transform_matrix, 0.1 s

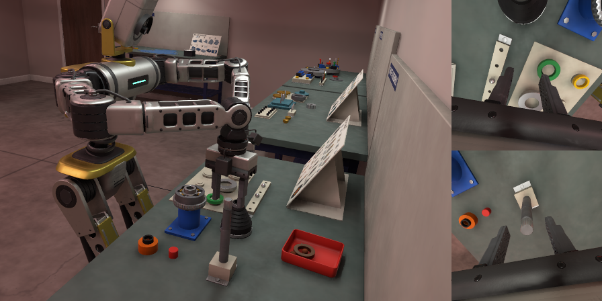R 518 -266 218, 0 0 -100, 98 -18 0, 56. L 437 48 138, 0 0 -100, -99 -15 0, 40. Base. Camera 745 -1009 632, -29 89 -35, 94 33 7
right matrix: 0.175 0.985 0.003 0.518 0.985 -0.175 0.003 -0.266 0.003 0.002 -1.000 0.218; gripper: 0.056
left matrix: 0.148 -0.989 0.001 0.437 -0.989 -0.148 -0.004 0.048 0.004 0.000 -1.000 0.138; gripper: 0.040
base: 0.000 0.000 0.000

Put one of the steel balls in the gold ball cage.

right matrix: 0.175 0.985 0.002 0.518 0.985 -0.175 0.002 -0.266 0.003 0.002 -1.000 0.218
left matrix: 0.114 -0.994 0.001 0.460 -0.994 -0.114 -0.004 0.089 0.004 0.000 -1.000 0.122
